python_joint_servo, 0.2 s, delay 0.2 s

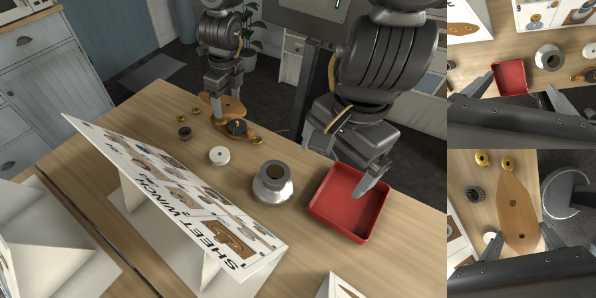R joints 111 0 -114 105 -62 14 -87, 455 -13 93, 1 0 -100, -98 -18 -1, 73. L joints 124 39 -121 106 -75 22 139, 510 318 183, 0 0 -100, -23 -97 0, 110. Torso joints 723. Base. Camera 795 387 546, -39 -50 -78, -73 68 -8
right.servo_j([1.941, 0.001, -1.986, 1.827, -1.078, 0.251, -1.511])
right.gripper.move(0.073)
left.servo_j([2.165, 0.683, -2.118, 1.854, -1.304, 0.390, 2.434])
left.gripper.move(0.110)
torso.move(0.723)
base.move(0.000, 0.000, 0.000)

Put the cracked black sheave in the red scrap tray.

right.servo_j([1.963, 0.177, -2.038, 1.932, -1.073, 0.229, -1.603])
right.gripper.move(0.063)
left.servo_j([2.123, 0.580, -2.066, 1.947, -1.243, 0.365, 2.428])
torso.move(0.722)
